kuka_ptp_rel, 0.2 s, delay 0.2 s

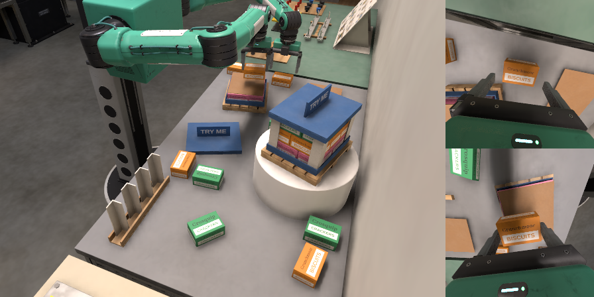R joints 98 0 -94 93 -82 85 -11, 471 146 151, 0 1 -100, -97 -24 0, 84. L joints 91 59 -97 108 89 -83 -40, 554 322 81, 0 -2 -100, 100 3 0, 106. Torso joints 592. Base. Camera 813 -1029 778, -29 70 -66, 92 38 0

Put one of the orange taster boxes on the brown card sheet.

R: PTP_REL {A1 -0.06, A2 0.00, A3 -0.06, A4 -0.02, A5 -0.06, A6 -0.05, A7 -0.03}
R: GRIP(76.5)
